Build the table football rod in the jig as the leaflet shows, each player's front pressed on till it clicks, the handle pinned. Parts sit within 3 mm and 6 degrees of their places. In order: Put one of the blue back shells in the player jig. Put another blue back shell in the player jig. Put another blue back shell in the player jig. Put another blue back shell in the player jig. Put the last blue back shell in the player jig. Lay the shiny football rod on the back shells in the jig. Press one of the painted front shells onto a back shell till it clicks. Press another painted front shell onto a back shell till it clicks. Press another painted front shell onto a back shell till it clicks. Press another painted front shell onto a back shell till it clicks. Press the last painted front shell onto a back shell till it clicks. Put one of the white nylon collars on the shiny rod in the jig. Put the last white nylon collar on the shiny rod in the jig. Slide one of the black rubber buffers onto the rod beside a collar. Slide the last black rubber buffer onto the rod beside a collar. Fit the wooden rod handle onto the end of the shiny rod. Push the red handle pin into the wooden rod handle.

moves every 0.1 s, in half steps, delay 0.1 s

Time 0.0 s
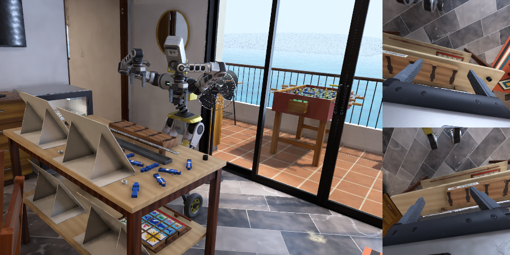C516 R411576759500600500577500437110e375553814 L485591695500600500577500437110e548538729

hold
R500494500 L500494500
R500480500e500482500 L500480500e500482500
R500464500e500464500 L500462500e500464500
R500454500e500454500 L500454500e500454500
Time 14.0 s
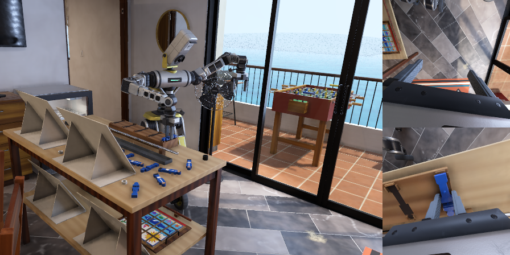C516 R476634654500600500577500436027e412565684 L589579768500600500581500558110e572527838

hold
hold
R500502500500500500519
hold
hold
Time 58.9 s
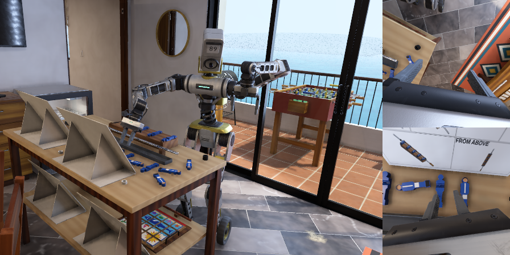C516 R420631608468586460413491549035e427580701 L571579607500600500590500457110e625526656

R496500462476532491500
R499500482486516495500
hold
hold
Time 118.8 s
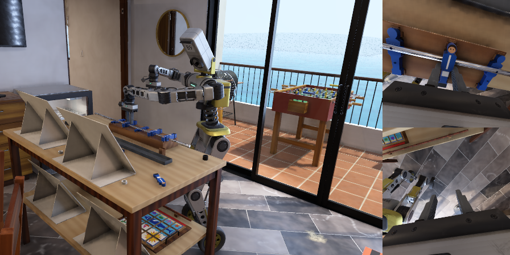C516 R435604787500600500422500563046e468565849 L406631712500600501423500563027e467575672

L500504500498500500519
L500504500
hold
hold
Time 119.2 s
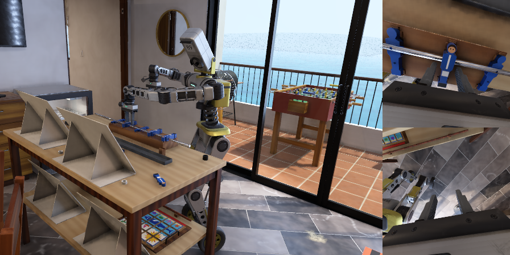C516 R435604787500600500422500563046e468565849 L406632712500600500423500563046e467576673

L500498500
L500482500
L500464500
L502460500
L500466500
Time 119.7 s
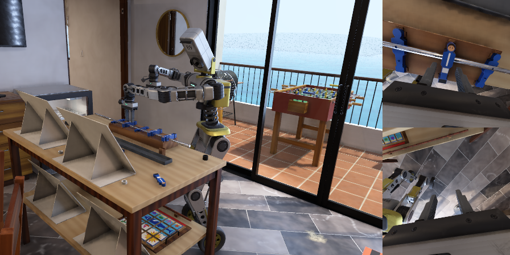C516 R435604787500600500422500563046e468565849 L406627712500600500423500563046e467574673

L500480498
hold
L500500500
hold
L500502496500500500506
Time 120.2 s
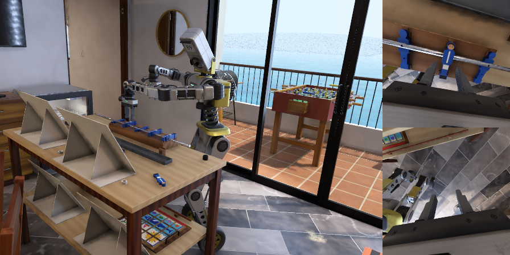C516 R435604787500600500422500563046e468565849 L407623711500600500423500563046e467572672

L499502476500500502500
L499504450498500504500
L498508422494500504500e512496439
L500510402492500506500
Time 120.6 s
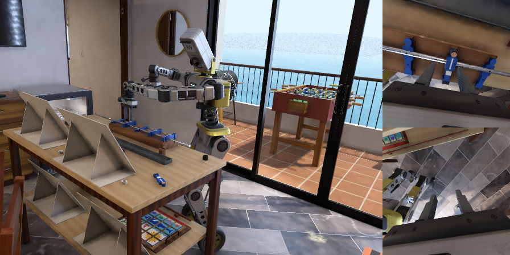C516 R435604787500600500422500563046e468565849 L406624702498600497423500563052e468572664

L498508392492500506500
L500510388492498506500
L499510386492498506500
L498510388492500506500
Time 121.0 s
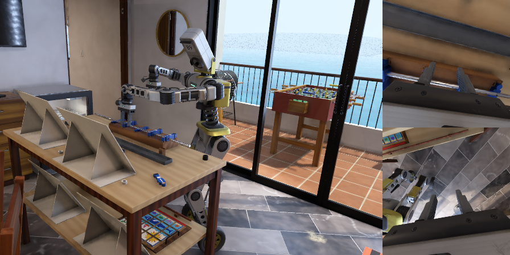C516 R435604787500600500422500563046e468565849 L406626678493599491422500563052e473573648

L498510388492500508500
L500510388492498508500
L501510386492498506500e531494452
L498510388492498506500
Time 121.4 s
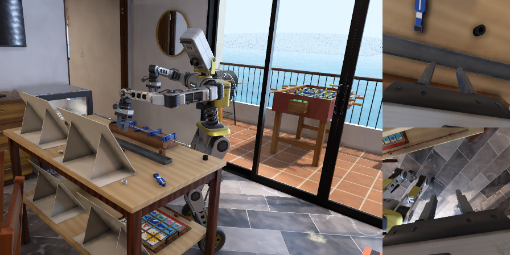C516 R435604787500600500422500563046e468565849 L406628656489598486422500562052e478573639

L498508388492498508500
L500510388492500508500
L500508392492500506500
L498508402494498506500
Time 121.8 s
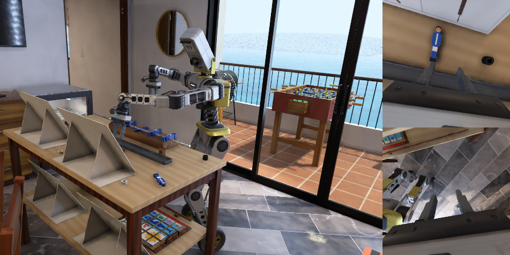C516 R435604787500600500422500563046e468565849 L406630632484597480421500562052e485573630

L498506428494500506500
L501504452
L499500476
hold
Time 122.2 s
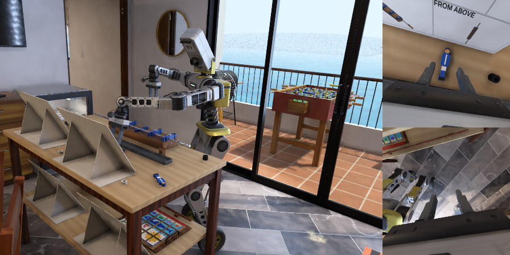C516 R435604787500600500422500563046e468565849 L406631618482596477421500562052e488574627

hold
hold
L500500500
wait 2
L500518500500498500500
L500538502
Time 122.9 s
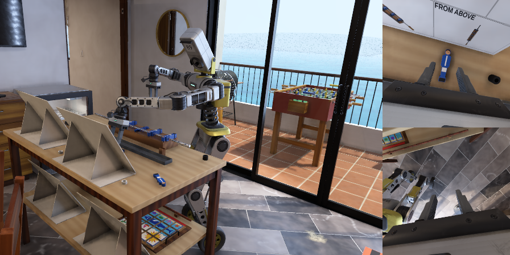C516 R435604787500600500422500563046e468565849 L406631618482596477421500562052e487574627

L498556502
L498560502
L500552502
L500538502
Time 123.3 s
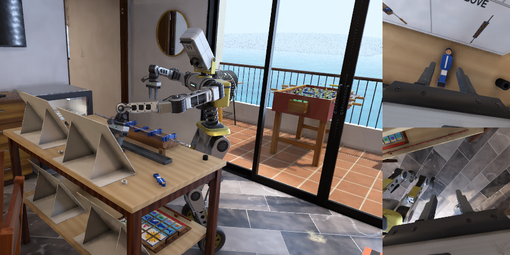C516 R435604787500600500422500563046e468565849 L405643618482596477421500561052e486580630

L500520500
hold
hold
L502500500500498500460
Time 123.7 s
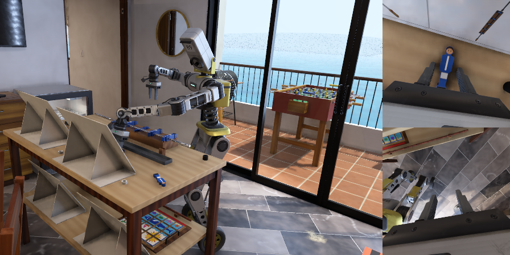C516 R435604787500600500422500563046e468565849 L405647618482596477421500561052e486581631

L500500500500498500460
L500500500500500500460
L500500500500500500490
L500500498500500500490
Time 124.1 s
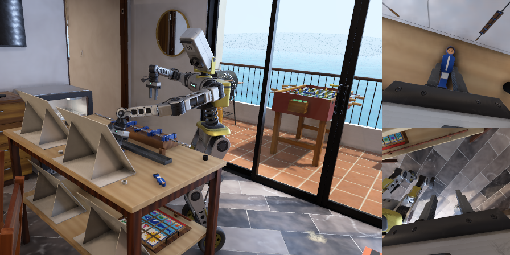C516 R435604787500600500422500563046e468565849 L405647618482596477420500561027e486581631

L500500500500500500490
hold
hold
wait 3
L508476504500498500500e507480486
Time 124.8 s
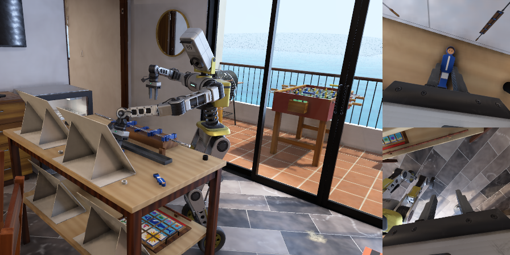C516 R435604787500600500422500563046e468565849 L405647618482596477420500561027e486581631

L521452511500494500500
L551448527500486500500
L580462545502478498500
L597466554502474498500
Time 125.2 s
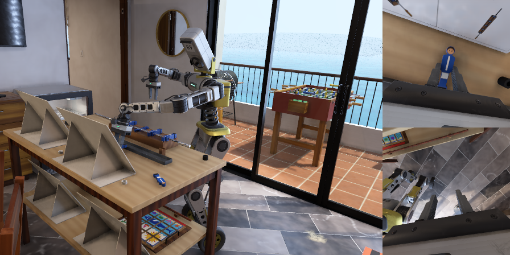C516 R435604787500600500422500563046e468565849 L411639621483595475417500556027e491577625

L605466558502470498500
L607466560500470498500
L607466560500470498500e540486474
L603466558500470498500e533486480
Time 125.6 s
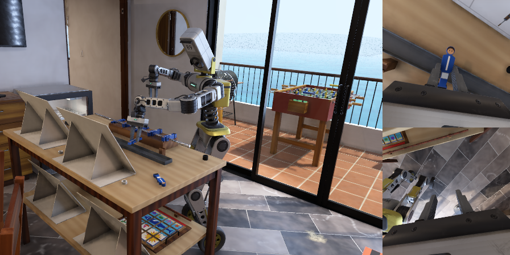C516 R435604787500600500422500563046e468565849 L435631635489596473407499536027e505574614

L599468556500472498500e529490484
L581476547500476498500
L556484531500484498500
L529492518500490498500
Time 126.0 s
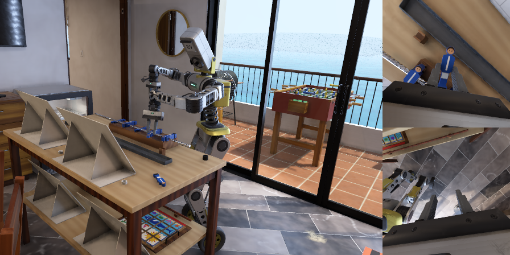C516 R435604787500600500422500563046e468564849 L454625645494595471402499518027e510572611

L510498507
L502500502
hold
hold
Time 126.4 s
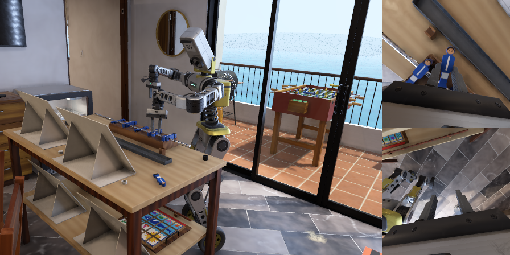C516 R435604787500600500422500563046e468564849 L456624647496595471401500515027e509572611

B500500494
B500500482
B500500467
R500500502 L498500502 B501500454
B501500443
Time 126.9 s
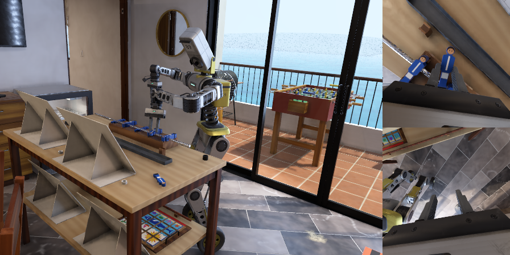C516 R437604791500600500426500567046e474564852 L452624651494596471402500520027e503572613

R500500502 L498500502500502500500 B501500434
R502500502 B501500429
B501500427
B501500428
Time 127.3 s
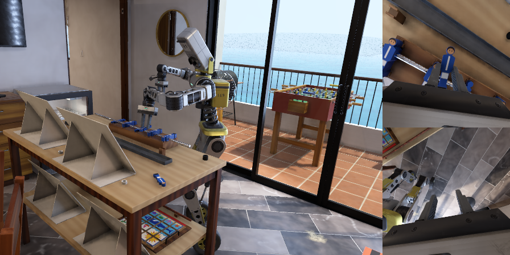C516 R449604809500600500440500580046e497564861 L437624668489596473408500539027e480572621

B501500432
B500500440
B500500451
B500500463
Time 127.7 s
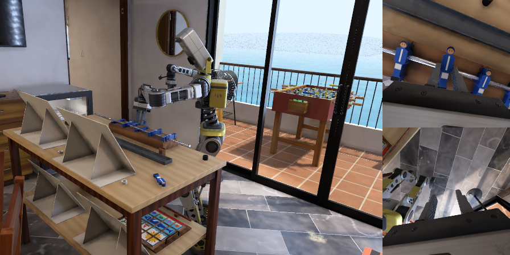C516 R468604826500600500459500591046e528564866 L424624691483595476419500558027e454572637

R498500498 L500500498 B501500477
B501500491
L500500496
hold
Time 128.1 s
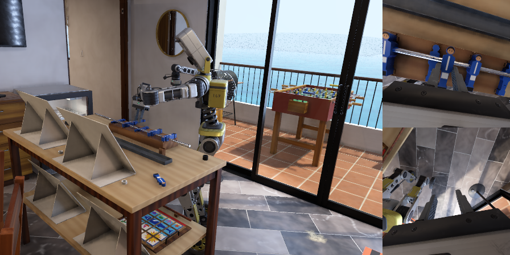C516 R473604829500600500464500593046e533564866 L421624697481595477422500563027e450572640

R500500500 L502500500
hold
hold
hold
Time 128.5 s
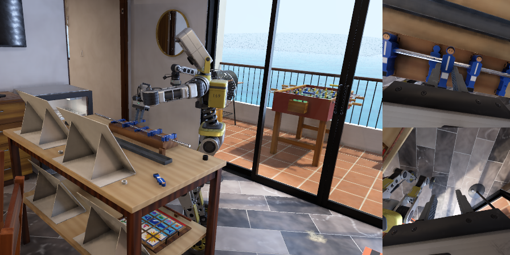C516 R472604829500600500464500593046e532564866 L422624697481596477422500563027e450572639

hold
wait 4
L513508491
L525516479
L532520474
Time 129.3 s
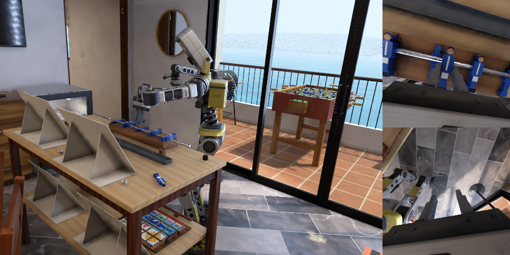C516 R472604829500600500464500593046e532564866 L423625695481596477422500563027e451573639

L529520476
L519520485
L508518494
L502518498
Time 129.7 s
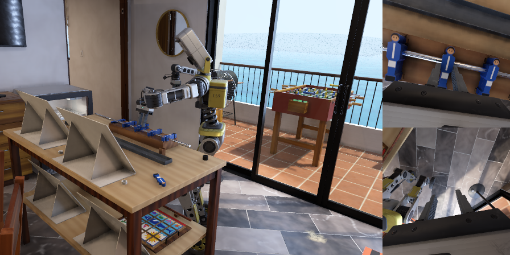C516 R472604829500600500464500593046e532564866 L428630691481596477422500563027e455574634

L500516500
L500510500
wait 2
L500500500
L500494500
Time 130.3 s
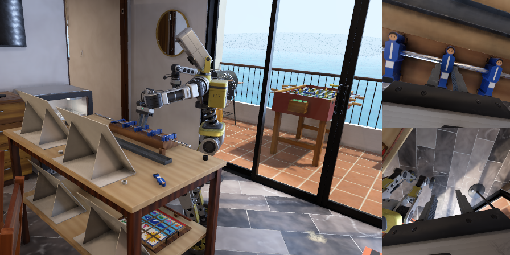C516 R472604829500600500464500593046e532564866 L429631691481595477422500563027e455575634

L500492500
hold
hold
hold
